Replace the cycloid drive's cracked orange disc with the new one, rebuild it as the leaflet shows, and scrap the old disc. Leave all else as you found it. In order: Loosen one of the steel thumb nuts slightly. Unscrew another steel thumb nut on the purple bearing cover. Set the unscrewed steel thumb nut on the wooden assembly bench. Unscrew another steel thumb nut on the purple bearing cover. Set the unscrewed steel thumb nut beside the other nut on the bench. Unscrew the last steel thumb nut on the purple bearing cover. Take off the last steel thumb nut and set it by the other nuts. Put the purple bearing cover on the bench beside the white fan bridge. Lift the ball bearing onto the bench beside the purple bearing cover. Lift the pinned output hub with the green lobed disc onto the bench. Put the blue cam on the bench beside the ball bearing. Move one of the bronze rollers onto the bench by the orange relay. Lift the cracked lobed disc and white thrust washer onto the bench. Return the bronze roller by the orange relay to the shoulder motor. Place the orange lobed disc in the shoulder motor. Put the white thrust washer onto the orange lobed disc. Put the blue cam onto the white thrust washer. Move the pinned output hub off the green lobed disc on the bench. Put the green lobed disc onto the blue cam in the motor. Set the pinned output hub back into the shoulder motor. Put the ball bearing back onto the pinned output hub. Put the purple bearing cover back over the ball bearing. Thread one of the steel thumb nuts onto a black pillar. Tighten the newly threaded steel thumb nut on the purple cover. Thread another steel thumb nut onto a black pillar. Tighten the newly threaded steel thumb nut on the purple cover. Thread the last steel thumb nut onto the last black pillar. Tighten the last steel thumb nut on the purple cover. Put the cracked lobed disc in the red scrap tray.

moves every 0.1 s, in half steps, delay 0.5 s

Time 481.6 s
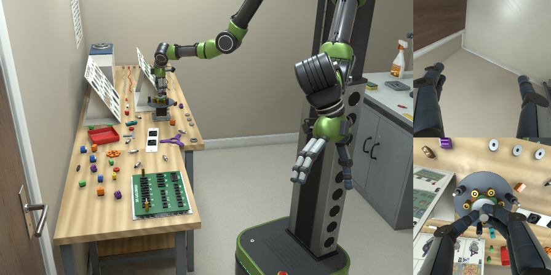C526 R440677758500600500543500410004t500487645i512509647m488509647e526600712 L564618443485588455588533535126t500575645i512426647m488426647e591587538

hold
hold
Rm500499499
hold
hold
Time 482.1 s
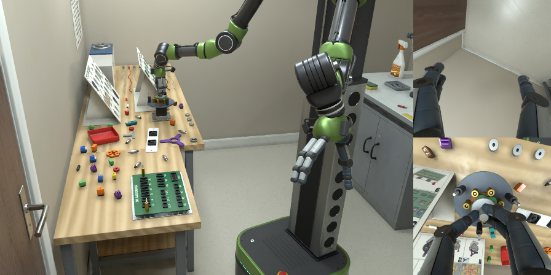C526 R440677758500600500543500410004t500487645i512508647m488508647e526600712 L564618443485588455588533535126t500575645i512426647m488426647e591587538

hold
hold
hold
hold
hold
